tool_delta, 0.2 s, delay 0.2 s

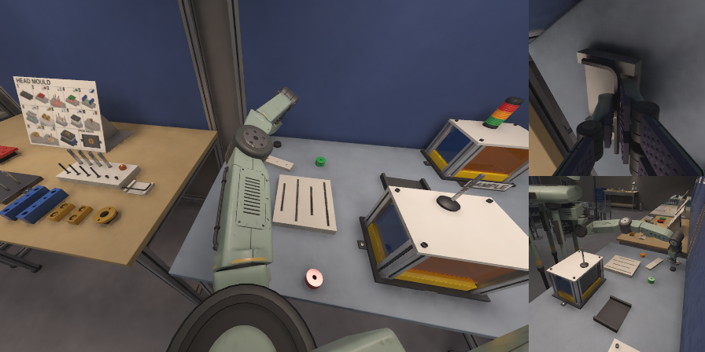R -34 474 728, -49 85 19, 68 51 -53, 4. Base. Camera 502, 0 70 71, 100 0 0

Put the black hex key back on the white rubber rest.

R500500501500500500515 B500500500
